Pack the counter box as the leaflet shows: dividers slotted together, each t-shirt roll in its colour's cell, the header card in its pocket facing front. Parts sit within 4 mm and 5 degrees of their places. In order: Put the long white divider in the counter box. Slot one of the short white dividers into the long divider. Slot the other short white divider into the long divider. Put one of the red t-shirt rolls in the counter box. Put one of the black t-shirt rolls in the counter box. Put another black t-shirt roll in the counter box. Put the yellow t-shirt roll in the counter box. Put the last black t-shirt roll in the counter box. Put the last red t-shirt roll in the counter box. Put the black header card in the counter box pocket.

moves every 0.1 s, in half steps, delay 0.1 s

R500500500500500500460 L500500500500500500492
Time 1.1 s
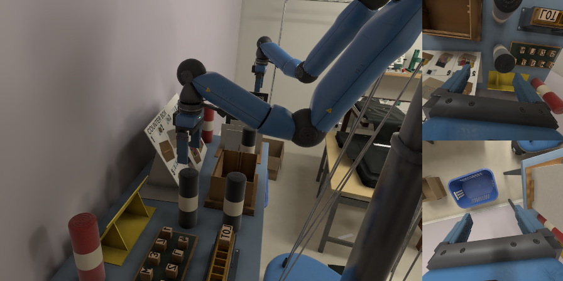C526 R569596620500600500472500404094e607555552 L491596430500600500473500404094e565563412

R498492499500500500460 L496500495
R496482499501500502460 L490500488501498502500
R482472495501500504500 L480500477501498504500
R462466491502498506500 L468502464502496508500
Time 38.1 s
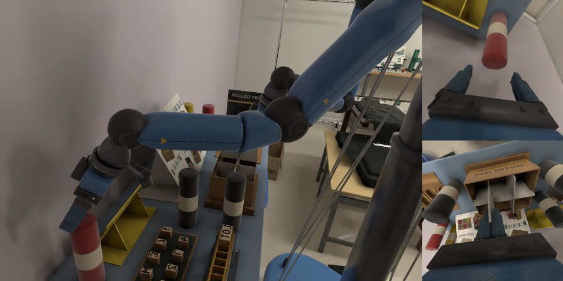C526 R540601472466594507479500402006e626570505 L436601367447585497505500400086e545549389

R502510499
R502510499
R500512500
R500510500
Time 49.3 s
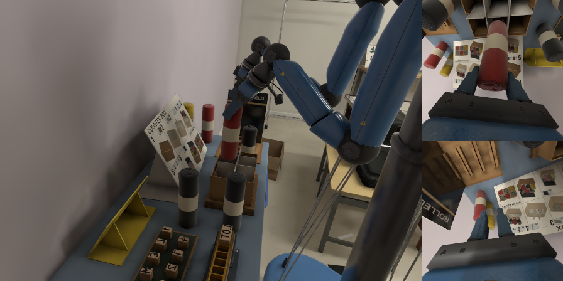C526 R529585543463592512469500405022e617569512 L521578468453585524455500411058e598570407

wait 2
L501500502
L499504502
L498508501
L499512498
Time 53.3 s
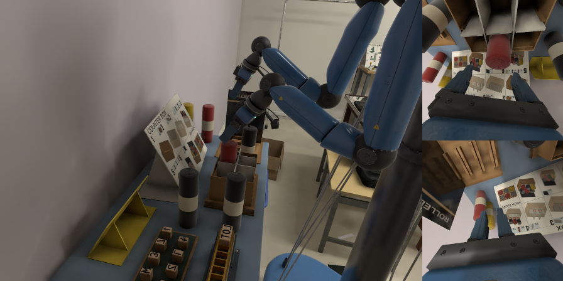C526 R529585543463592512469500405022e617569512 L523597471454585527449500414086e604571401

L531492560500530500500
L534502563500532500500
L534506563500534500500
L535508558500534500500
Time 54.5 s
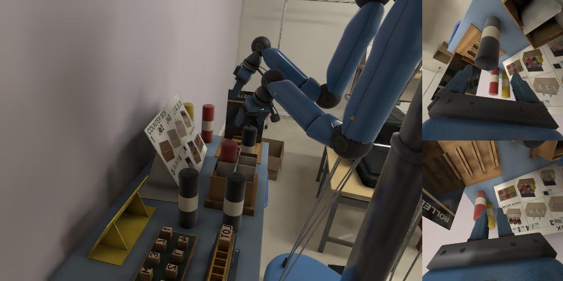C526 R529585543463592512469500405022e617569512 L544600508481585549407500464086e596570413

L513504521500508500500
L508502512500504500500
hold
hold
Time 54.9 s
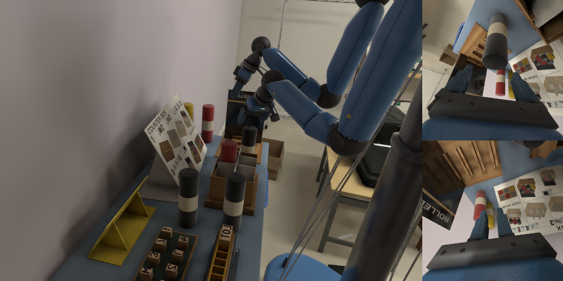C526 R529585543463592512469500405022e617569512 L546601512483585550405500469086e595570415

hold
L500506500
L500516500
L499530498
L498538499
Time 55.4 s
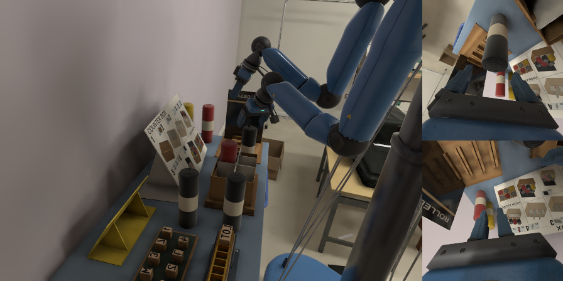C526 R529585543463592512469500405022e617569512 L546604512484585550405500469086e595570415

L499542498
L499540498
L499530498
L500518500500502500460
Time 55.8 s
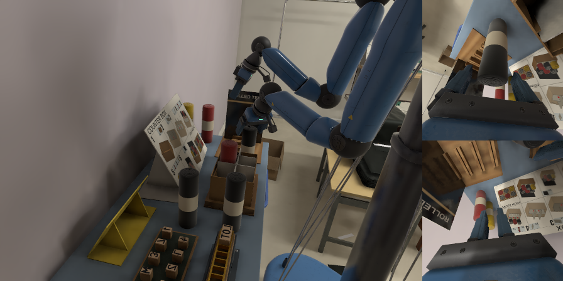C526 R529585543463592512469500405022e617569512 L546612512484585550405500469086e596570414

L500508500
L500502500
hold
hold
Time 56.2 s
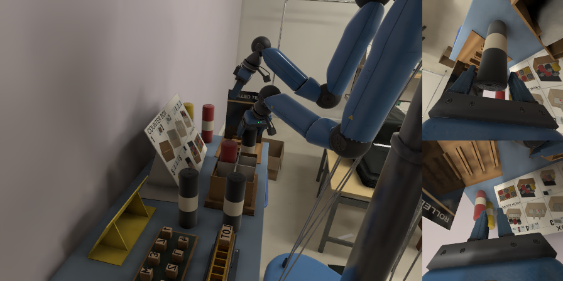C526 R529585543463592512469500405022e617569512 L546614512484585550405500469066e596570414

hold
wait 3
L500490500
L499478498
L500460500
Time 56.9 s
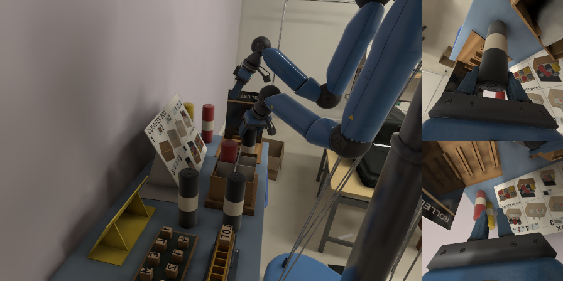C526 R529585543463592512469500405022e617569512 L546614512484585550405500469058e596570414

L499444498500502500500
L497424497500506500500
L493410492500510500500
L486404481500514500500
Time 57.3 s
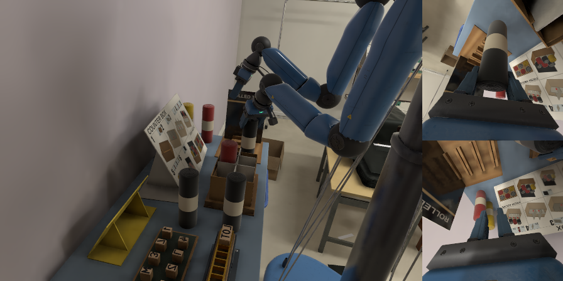C526 R529585543463592512469500405022e617569512 L545602511485585551404500471058e595570415

L475404468500514500500
L466412456500514500500
L458422446501514502500
L451434438501514502500
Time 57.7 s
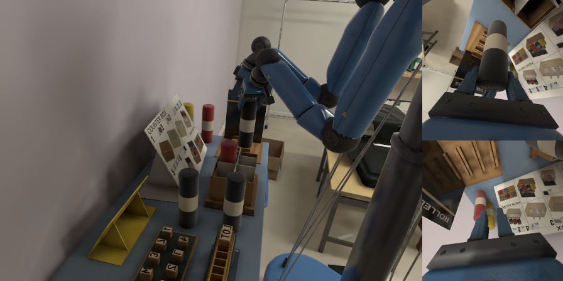C526 R529585543463592512469500405022e617569512 L541582505490585552402501481058e590569419

L449448436500514500500
L457472442500512500500
L464496452500508500500
L477518465500504500500
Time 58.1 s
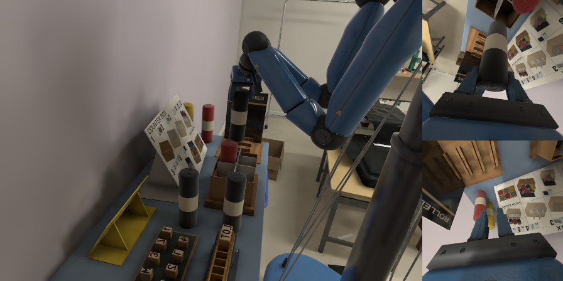C526 R529585543463592512469500405022e617569512 L530571492495585553400500491058e583567419

L487532479500504500500
L495530489
L499518496
L502508499
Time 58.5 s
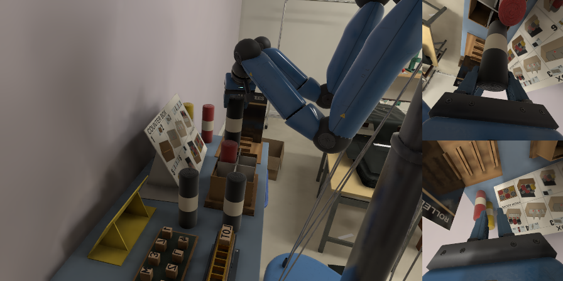C526 R529585543463592512469500405022e617569512 L527576486497585553400500494058e584568416

hold
L500500500
hold
hold
L500500500498500501500
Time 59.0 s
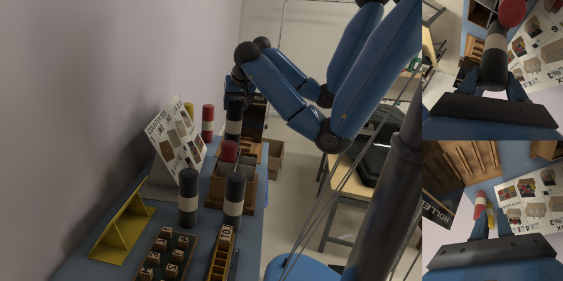C526 R529585543463592512469500405022e617569512 L527577486497585553400500494058e585568415

L500502500
L500508500
L500516500
L502522499
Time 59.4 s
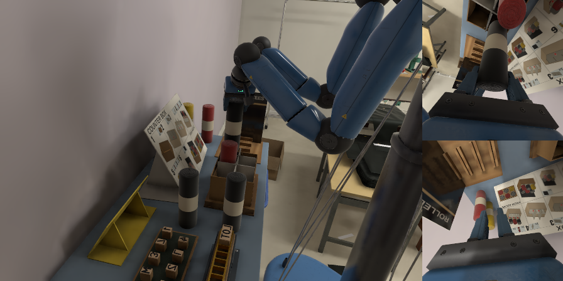C526 R529585543463592512469500405022e617569512 L527579486497585552400500494058e585568415

L502526499
L499536498
L499548498
L502560499
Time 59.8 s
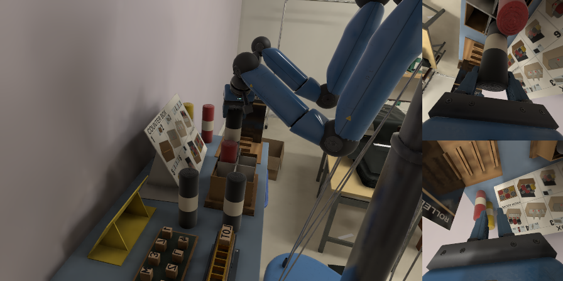C526 R529585543463592512469500405022e617569512 L527586486497585552400500494058e588569414

L502566499
L504568499
L502562499
L501554498
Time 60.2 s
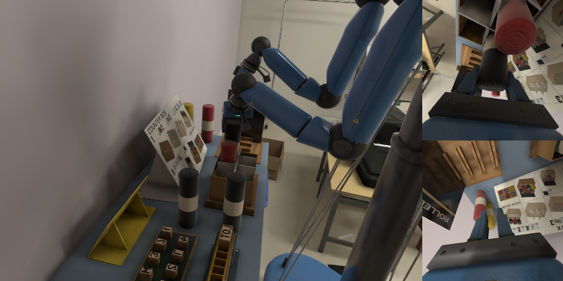C526 R529585543463592512469500405022e617569512 L527601486497585553400500494058e592570411

L499544498
L500532500
L500520500
L500512500
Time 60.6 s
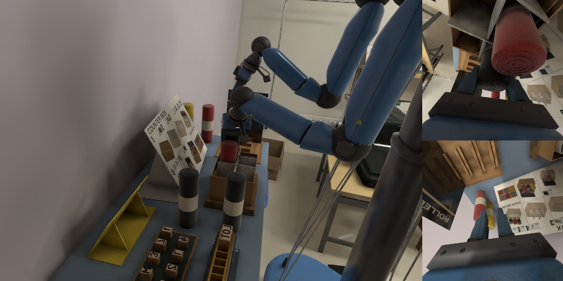C526 R529585543463592512469500405022e617569512 L527610486497585553400500494058e593570409

L499506498
L499504498
L500504500
hold
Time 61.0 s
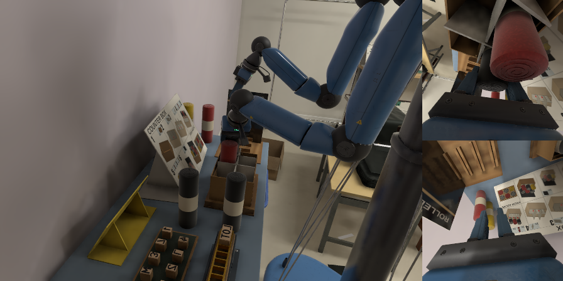C526 R529585543463592512469500405022e617569512 L527612486497585553400500494058e594570409

hold
hold
L500500500
hold
hold
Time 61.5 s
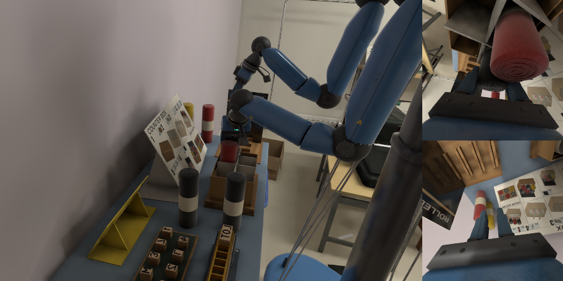C526 R529585543463592512469500405022e617569512 L527612486497585552400500494058e593570409

hold
L500498500
hold
hold
hold
L500500500500500500514
L500500500500500500510
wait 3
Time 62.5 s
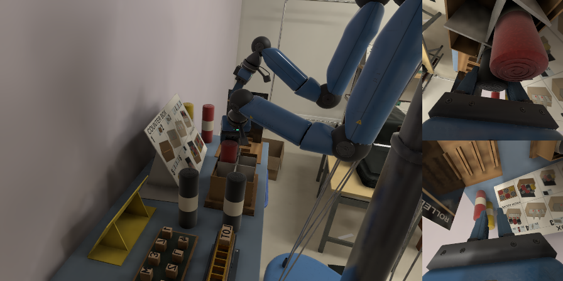C526 R529585543463592512469500405022e617569512 L527612486497585552400500494067e593570409

hold
R501500498500500500540 L502498499
R500500492500498500540 L502490499
R496502480500494500540 L502478499500500500506
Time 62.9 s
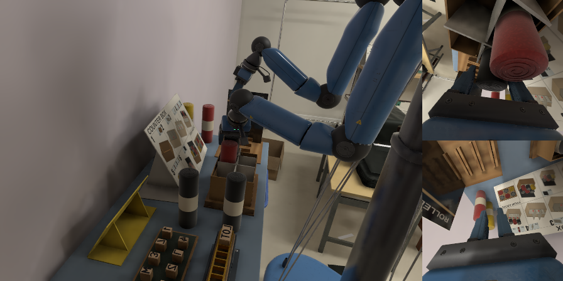C526 R529585542463592512469500405022e617569512 L527611486497585552400500494069e593570409

R497506463500488500540 L502460499
R497508444500484500540 L501446498
R494508426501478502540 L497442490498494501500
R494508412501472502528 L494444475498488501500
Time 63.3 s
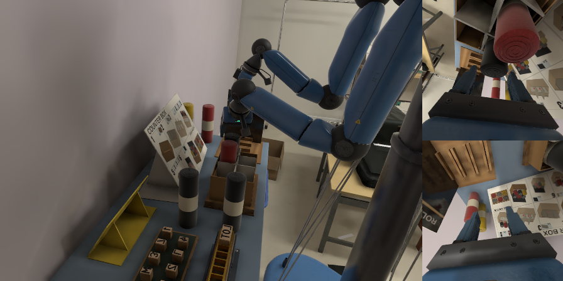C526 R528587533462592509478500402065e619570511 L527602486497585552400500493068e593570410

R496510405500468500500 L493458450498482501500
R498510404500466500500 L490476428498476499500
R497510409498466501500 L491492415498468499500
R496508413498464501500 L490500413498464499500
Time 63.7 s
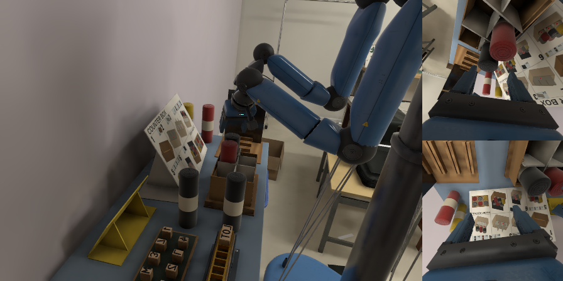C526 R527589512461592500503501400086e622570508 L525594473488586550403500478068e596570407

R499508416498464501500 L489504416498464499500
R501508420498466501500 L485506419496464499500
R499510423498466501500 L486506421496464499500
R497510423499464502500 L488506420496464499500
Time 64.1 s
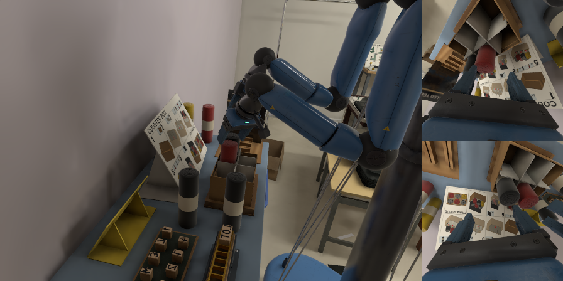C526 R527591494462592489529500404086e622570507 L522595455476587543412500452068e605571402

R497510421499464502500 L490506421497464497500
R498510419500466500500 L491506423497464497500
R499510421500466500500 L490506426498464499500
R500510425498464501500 L490506426498464499500
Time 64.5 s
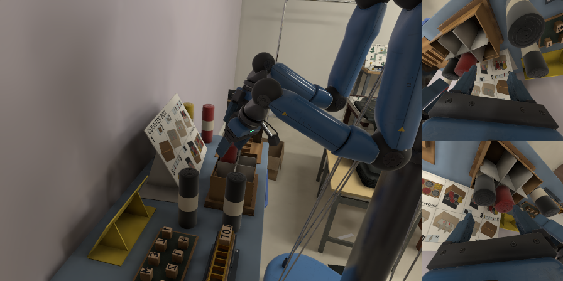C526 R527593476465591479553501415086e620570505 L520597438468589533429500430068e612570401

R500510427498464501500 L490504426497464497500
R498508425498466501500 L492504425495464497500
R499508423498466501500 L494502425497466497500
R500508418498464501500 L493502423497464497500
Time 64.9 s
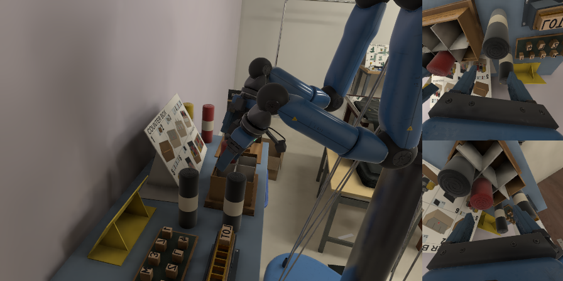C526 R526596460472591470574500432086e615569502 L518597421462590522450500413068e616569402

R501508416500464500500 L492504419497464497500
R501506414498466501500 L489506418499464496500
R500508410498466501500 L490506413499464496500
R500512410498468501500 L492506413497466497500
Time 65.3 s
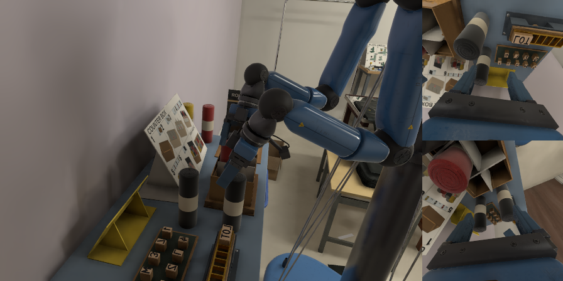C526 R526598441481591463589500454086e608567497 L516598403460591511476501403068e616569405

R497512417498472501500 L493508416497470497500
R498510425500476500500 L492512427499474498500
R500506439500482500500 L494516441499478498500
R500504452498488501500 L497520455499484498500
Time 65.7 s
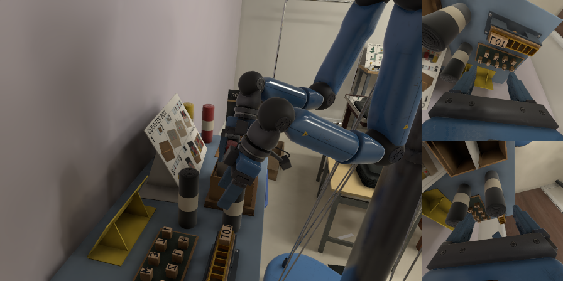C526 R526600423489591460597500474086e600563489 L515601386460592502497501400068e612570406

R499504469498492501500 L498520473499490498500
R499502482500494500500 L498516486498494501500
R500500492500498500500 L499510496
R499498498
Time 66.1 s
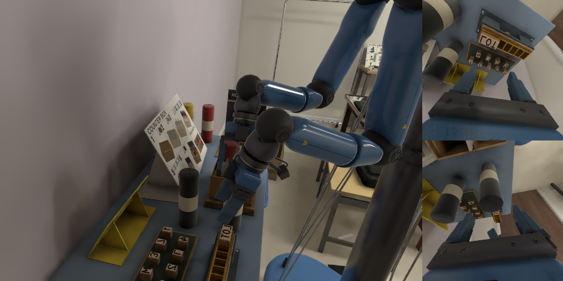C526 R526601417491591459598500480086e597561485 L514605380461592499504500400068e610570407

hold
hold
R501508502
R500522500
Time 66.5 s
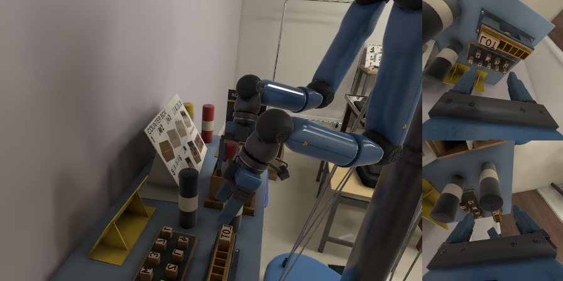C526 R526601417491591459598500479086e597561485 L514605381461592498504500400068e611570407

R500538500
R500548500
R501552502
R501546502
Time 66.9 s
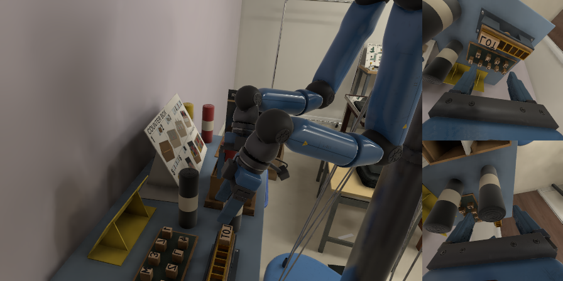C526 R526610417491591459598500479086e598561485 L514605381461592498504500400068e611570407

R501534502
R502520499500500500460
R502510499
R500504500
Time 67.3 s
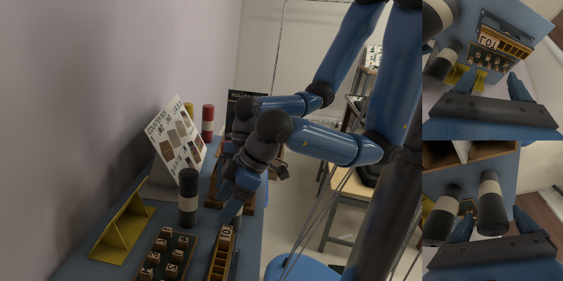C526 R526617417491591459598500479086e598561485 L514605381461592498504500400068e611570407

hold
R500500500
hold
hold
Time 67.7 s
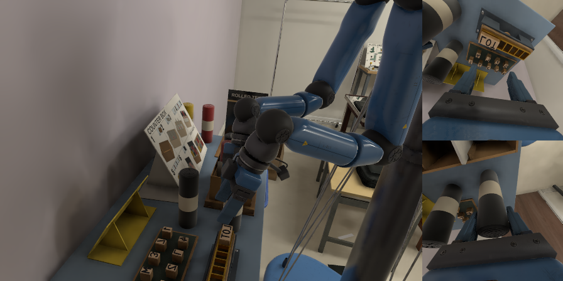C526 R526617417491591459598500479060e598561485 L514605381461592498504500400068e611570407

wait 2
R500490500
R500478500
R498460501500502500500
R497444503500504500500
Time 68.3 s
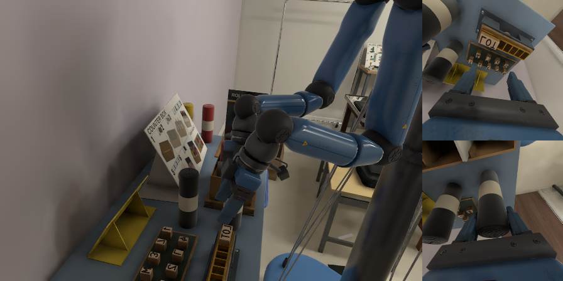C526 R526614417491591459598500479060e598561485 L514605381461592498504500400068e611570407

R499424509498506501500 L502498499
R501410516500508500500
R498406528500512500500
R491408538500514500500
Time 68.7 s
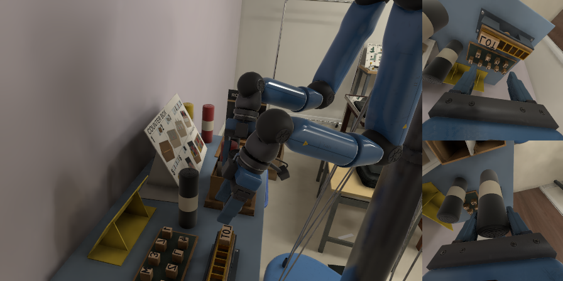C526 R526597420489591459596500474060e598562486 L514605380461592498504500400068e611570407

R487412554500514500500 L500500500
R485418565500514500500
R485432574500514500500
R484446578500512500500
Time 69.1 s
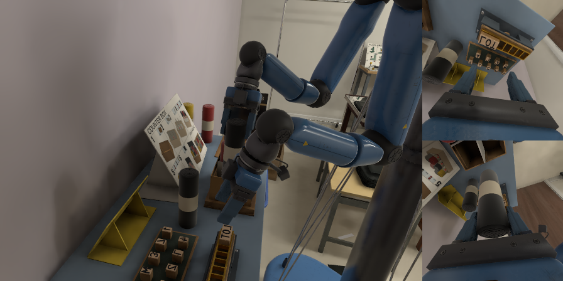C526 R523578432484591461593500463060e596561488 L514605380461592498504500400068e611570407

R486470571500510500500
R489494560500508500500
R494520542500506500500
R495534525500504500500
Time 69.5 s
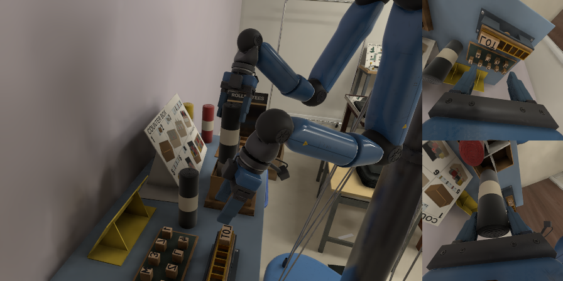C526 R520574447481590462590500457060e595562493 L514605381461592498504500400068e611570407

R497530511
R499520504500502500500
R500510500
hold
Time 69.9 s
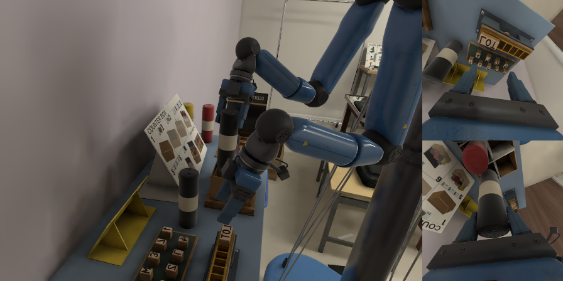C526 R519580449481590462589500455060e598563495 L514605380461592498504500400068e611570407

R500498500
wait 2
R500500500
R500504500502500499500
R500510500
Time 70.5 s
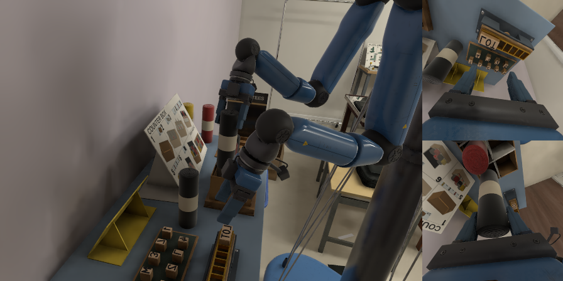C526 R519580449481591462589500455060e598563495 L514605380461592498504500400068e611570407

R500514500
R502520501
R502526501
R501538502
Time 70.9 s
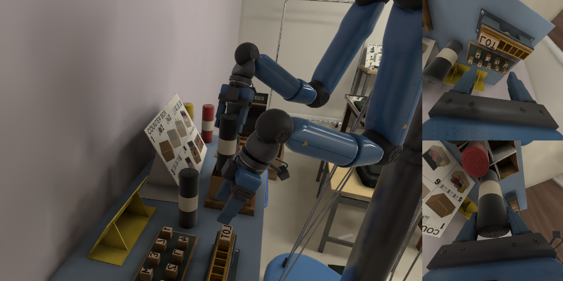C526 R519584449481591463589500455060e599564496 L514605380461592498504500400068e611570407

R502548501
R502558501
R502564499
R500566500
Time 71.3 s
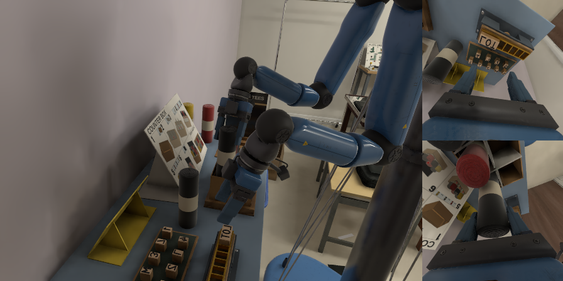C526 R519596449481591463589500455060e602565497 L514605380461592498504500400068e611570407

R498562501
R499554502
R501544502
R502532501
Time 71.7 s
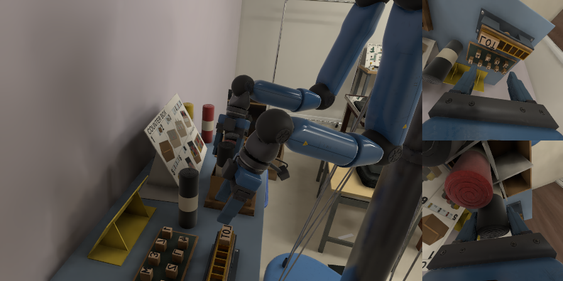C526 R519609449481591463589500455060e605566498 L514605380461592498504500400068e611570407

R502522501
R502514499
R500506500
R500504500
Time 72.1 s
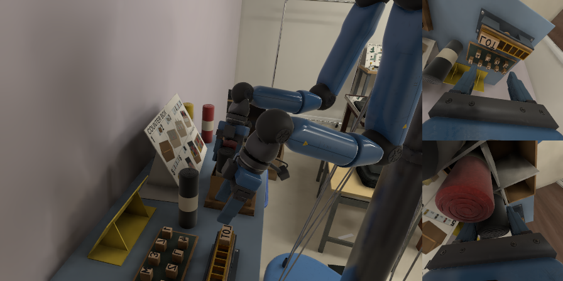C526 R519614449481591463589500455060e606566498 L514605380461592498504500400068e611570407

R498504501
hold
R500502500
hold
